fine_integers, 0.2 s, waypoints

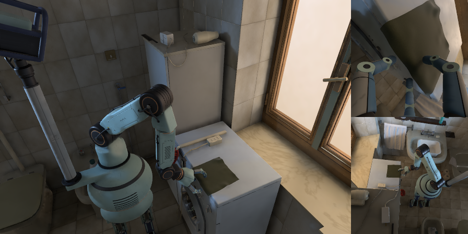R -258 -379 -8, 1 -70 -71, -87 -37 34, 65, tips 0 -41 147, 35 20 147, -35 21 147. Camera -956 -22 940, 78 -28 -56, -38 -92 -6
-25803,-37870,-789,21063,-12071,5078,6508,0,-4062,14682,3469,2012,14668,-3538,2052,14701

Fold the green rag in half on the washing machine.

-25789,-38769,1241,21207,-12165,4997,5279,0,-3347,14684,3069,1712,14669,-3038,1752,14701
